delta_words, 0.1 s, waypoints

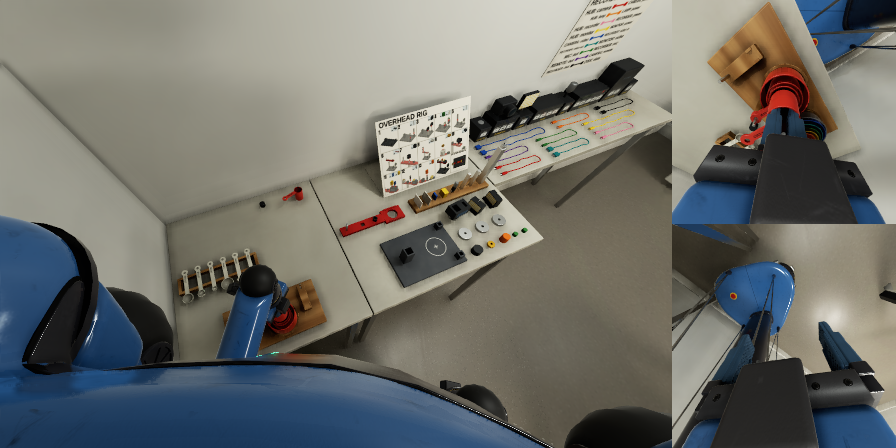R 230 753 -23, 0 100 0, 98 0 -21, 94. L -164 774 200, 0 100 0, -37 0 -93, 11. Base. Head 12 58. Camera 897, 0 85 53, 100 0 0

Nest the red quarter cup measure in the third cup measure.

R right 0 L left 1 up 3 ccw 1 open 9 B500500500 E498498
